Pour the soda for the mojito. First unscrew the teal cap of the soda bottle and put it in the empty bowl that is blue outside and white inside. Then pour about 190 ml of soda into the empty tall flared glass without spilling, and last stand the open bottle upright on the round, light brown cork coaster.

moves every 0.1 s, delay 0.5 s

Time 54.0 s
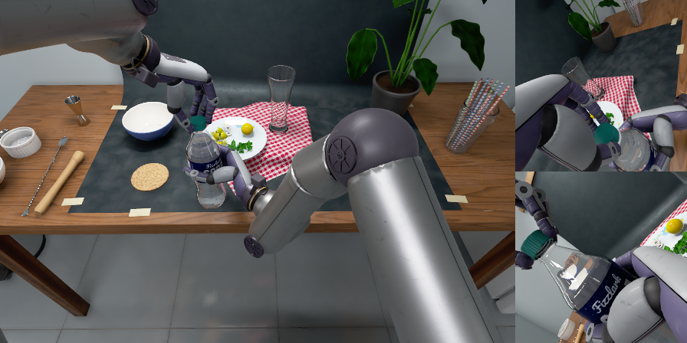C548 R462626367400499510510503599040t517527635i526586637m505581637r485584633 L470597370502600496428499431022t523467636i524426638m505431638r487434634

Rt501524494i502482498r497495499 L502500499500473502500t502475491
Ri502482498r497496499 L502500499500472502500i499517495
Ri502483498r497496500 L502500500500472501500
Ri502482497r497496500 L502500500500469501500
Ri502482497r497496500 L502499501501466502500t505475492i499516495m500511496
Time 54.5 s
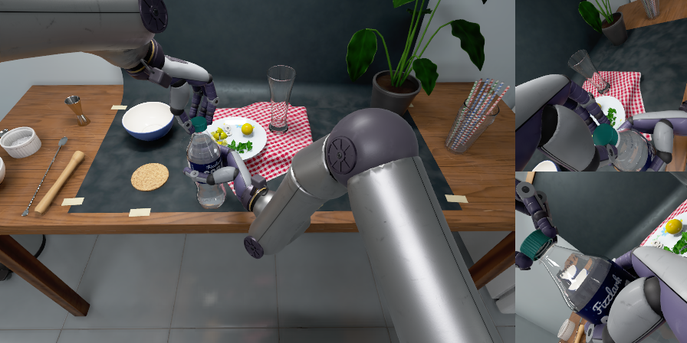C548 R462626367401499510510502599039t517527635i526586637m505580636r485583633 L471597369502600495441497419024t517468636i524427638m506429638r487434634

Ri502482497r497495499 L502499501501463502500
Ri502483498r497495499 L501499501500458502500
Ri502483498r497495499 L501499501500456502500
Ri502483498r497495499 L501499501500455503500
Ri502482497r497495499 L501499501499454503500
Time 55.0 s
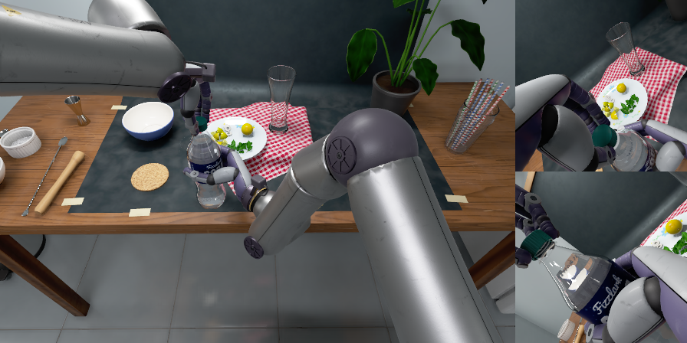C548 R463626367401499510510502599040t517527635i526586637m506580636r485583633 L472597369502600494491495401024t515468636i524428638m506429638r487434634

Ri502482497r497495499 L501498502499454503500
Ri502482497r497496499 L501498501499455502500t506475492
Ri502482497r497496499 L501498501499454502500
Ri502482498r497496500 L500498501499456503500
Ri502482498r497496500 L500499501499464503500
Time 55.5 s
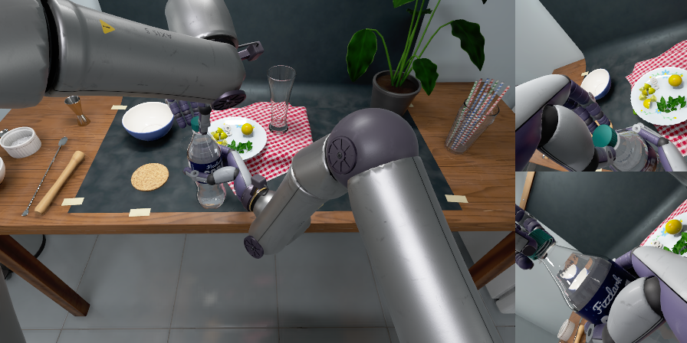C548 R463626367401499510510503599040t517527635i526586637m505580636r485583633 L472597369503600496562495422024t515469636i524428638m506429638r487434634

Ri502482497r497496500 L500499500499474502500
Ri501482497r497495499
Ri502482497m500496499r497495499 L501499500500497500500
Ri502482497r497495499
Ri502482497r497495499
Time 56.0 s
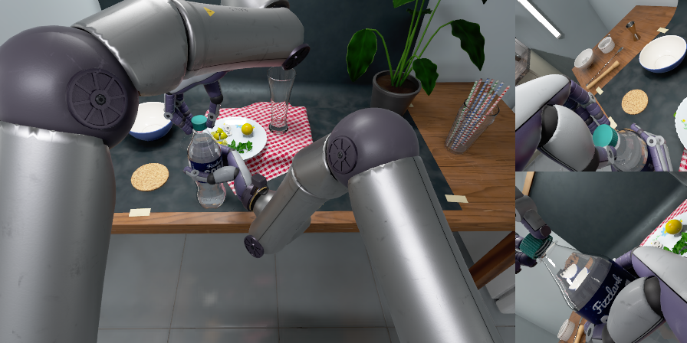C548 R463626368401499510510503599039t517527635i526586637m505580636r485583633 L472597370503600496600497494024t516469637i524427638m505429638r487434634

Ri502482498r497496499 Lt503485496i499510497m500506497
Ri502483498r497496499 L500498501t500497500i500502500m500501500
Ri502482497r497496499 Lt500501500i500499500m500499500r500499500
Ri502482497r497496500 L500499500500499500500t500501500i500499500m500499500r500498500
Ri502482497r497496500 Lt500502499i500499499m500499499r500497500
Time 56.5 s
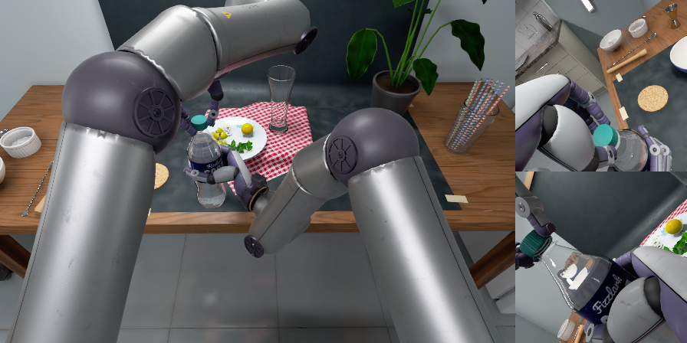C548 R463626368401499510510503599039t517527635i526586637m506580636r485583633 L472597370502600496598499517024t516469637i524427638m505429638r487434634

Ri502482497r497496500 Lt500502499i500498499m500498499r500497500
Ri502483498r497495499 Lt500507500i501493500m500492499r499490500
Ri502483498r497495499 Lt500511500i501488500m500487499r498483500
Ri502483498r497495499 Li501491500m500488499
Ri502482497r497496499 Li500497500m500495500
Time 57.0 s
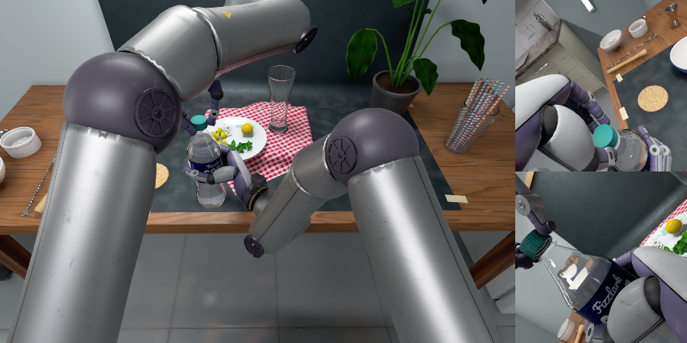C548 R462626368401499510510503599039t517527635i526586637m506580636r485583633 L472597370502600496598499518028t516470637i525425638m505427639r487433634

Ri502482497r497496499 Lm500501500
Ri502482497r497496500 Lm500502500
Ri502483498r497496500
Ri502483498r497496500
Ri502483498r497495499 L500500500500505500500
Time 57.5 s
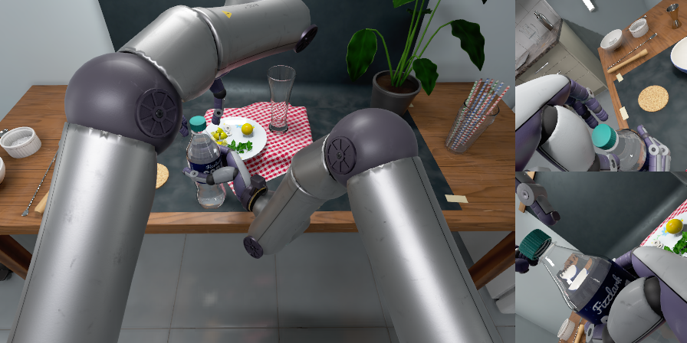C548 R462626367401499510510502599040t517527635i526586637m506580636r485583633 L472597370502600496598499518050t516480636i526414638m506414638r485416634

Ri502482497r497495499 L501500501500517499500
Ri502482497r497495499 L501500501500531498500
Ri502482497r497496499 L500500499500544498500
Ri502483497r497496500 L500500498501552497500
Ri502483498r497496500 L500500498501554497500
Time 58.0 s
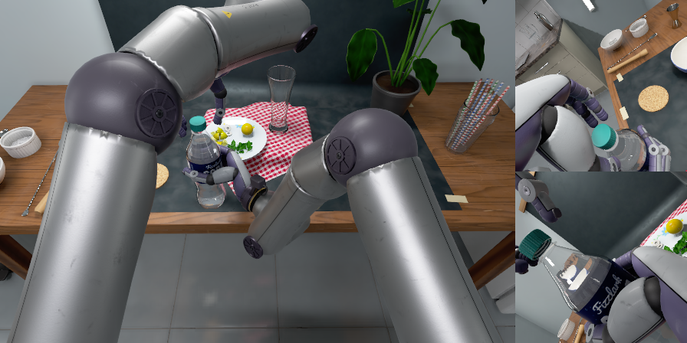C548 R462626367401499510510502599039t517527635i526586637m505580636r485584633 L472597370502600496598499518052t516482636i526414638m505414638r485414634

Ri502483498r497496500 L500500499501554497500
Ri502483498r497495499 L499500499501555497500
Ri502482497r497495499 L499500498501553497500
Ri502482497r497495499 L499500499501546497500
R500502500499500500500i502482497r497496499 L498500500501541497500
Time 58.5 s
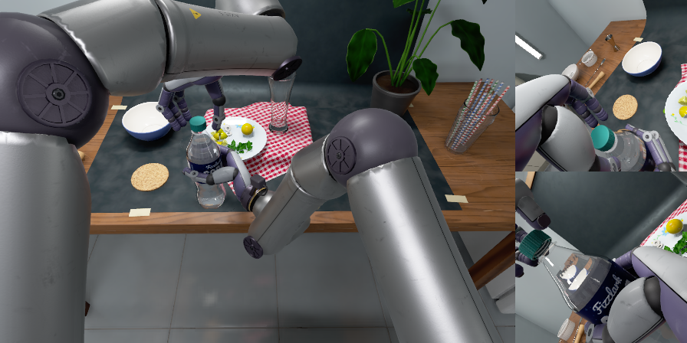C548 R462626367401499510510502599039t517527635i526585637m506580636r485583633 L473597370502600495590496457052t516482636i526414638m506414638r485414634

Ri502483498r497496499 L498500500500536497500
Ri502483498r497496499 L498500500500533498500
Ri502483498r497496500 L499499501500530498500
Rt502524494i502482497r497496500 L499500501500529498500
Ri502482497r497496500 L499501500500529498500
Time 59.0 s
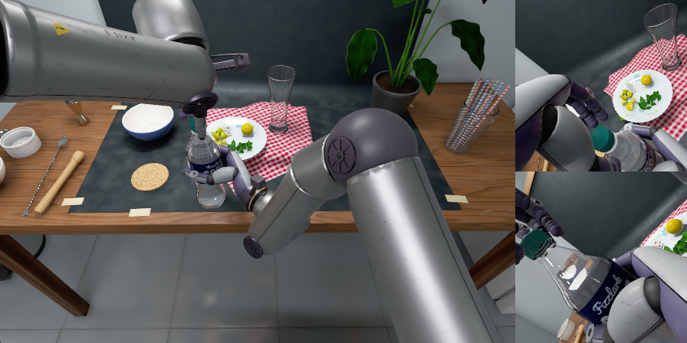C548 R462626367401499510510502599039t517527635i526585637m505580636r485583633 L473597369501600495515495401052t516483636i526414638m506414638r485414634

Ri502482497r497495499 L499500500500530498500
Ri502483498r497495499 L499500501500531498500
Ri502483498r497495499 L499500501500532498500
Ri502483498r497496499 L499501500500539498500
Ri502482497r497496500 L499501500500547498500
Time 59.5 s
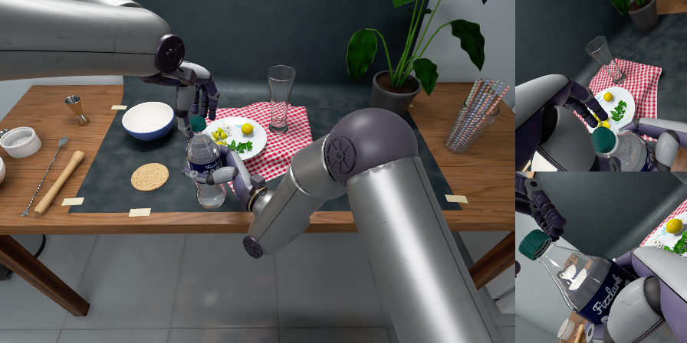C548 R462626367401499510510503599039t516527635i526586637m505580636r485584633 L472597369502600495455496411052t516483636i526414638m505414638r485414634

Ri502482497r497496500 L499501501500550498500
Ri502482497r497496500 L499501501499550498500
Ri502483498r497495499 L499501501499545498500
Ri502483498r497495499 L499502501499535499500t501498500i500502500m500502500r500503500
Ri502483498r497495499 L499502500499521500500t501495500i500505500m500505500r500505500
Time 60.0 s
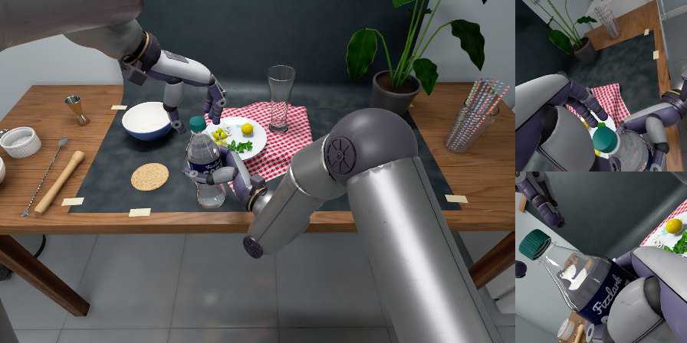C548 R462626367401499510510503599039t517527635i526586637m506580636r485583633 L472597369502600496411500454052t516483636i526414638m505414638r485414634

Ri502482497r497496499 L499502499r500505500
Ri501482497r497496499 Li500505500m500505500r500506500
Ri502482497r497496500 Lt500497500i500505500m500505500r501506500
Rt502524495i502483498r497496500 L500501500499500501500i500504500m500505500r501506500
Ri502483498r497496500 Lt500497500i500505500m500504500r501506500
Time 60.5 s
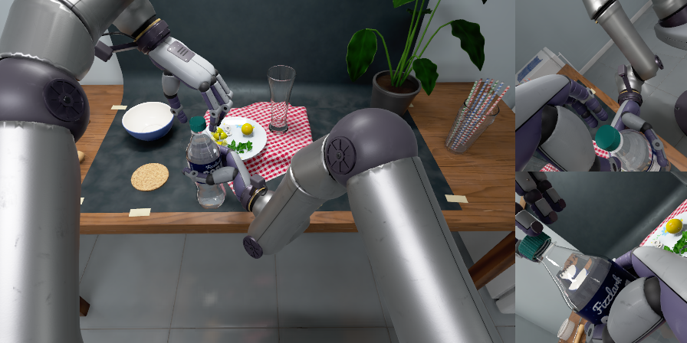C548 R462626367401499510510503599039t517527635i526586637m506580636r485583633 L472596370503600497406504535051t516482636i526415638m505415638r485414634

Ri502483497r497495499 L500500500t500497500i500504500m500504500r501506500
Ri502482497r497495499 Lt500497500i500504500m500504500r501506500
Ri502482497r497495499 Lt500497500i500502500m500504500r501506500
Rt502525494i502483498r497496499 Lt500497500i500499500m500504500r501506500
Ri502483498r497496499 Lt500496500i500499500m500504500r501506500
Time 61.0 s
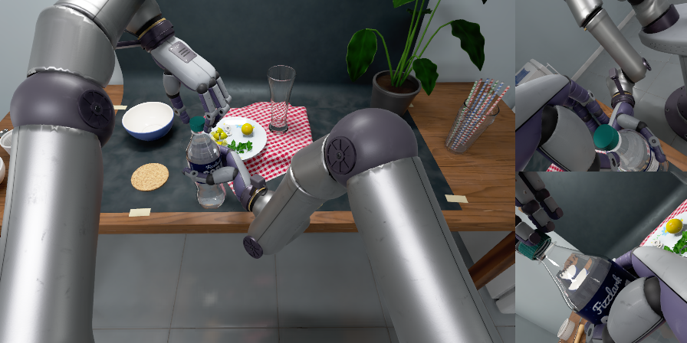C548 R462626367401499510510503599039t517527635i526585637m506580636r485584633 L472597370502600496409504541037t517477636i525423638m506423638r486424634

Ri502483498r497496500 Lm500500501r501506500
Rt502524494i501482497r497496500 Lt500495499i500504499m500501499r500497500
Ri501482497r497496500 Lt500490498i499508498m500504498
Ri501482497r497495499 Lt500490498
Ri502483497r497495499 Lt501488497i499508498m500505498
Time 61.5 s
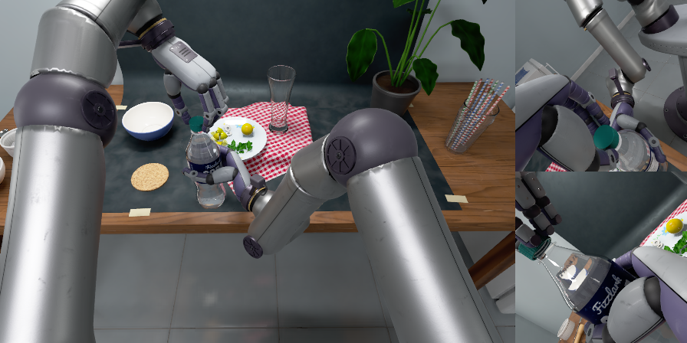C548 R462626367401499510510503599040t517527635i526585637m505580636r485583633 L472597370502600496409503542029t517473636i525426638m505429638r487434634

Ri502483497r497495499 Lt501486496i499509498m500505498
Ri502483498r497496499 L500500500500499500500t501484496i499510498m500506498
Ri502483498r497496499 L500500500500489500500t501483496i499511498m500507498r500501500
Ri502483498r497496500 L500500500500477501500i499511497r500502500
Ri501482497r497496500 L499500499500465502500t503482495i499512496m500508497
